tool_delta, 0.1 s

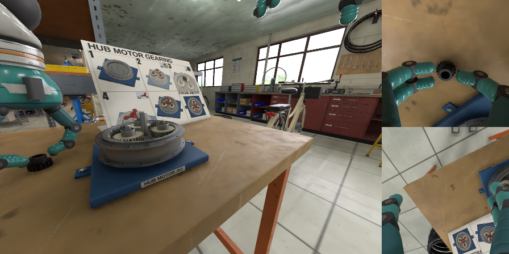R 173 -114 223, 0 100 0, -98 0 -21, 126, tips 0 -75 146, 12 74 147, -12 74 147. L -262 116 193, -3 100 -8, 31 8 95, 27, tips 0 23 130, 12 -22 130, -12 -22 130. Base. Camera 131, 0 28 96, 100 0 0

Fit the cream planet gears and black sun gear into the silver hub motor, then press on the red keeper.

R500500500 L500500500500500500491t500496500i500505501m500504501 B500500500
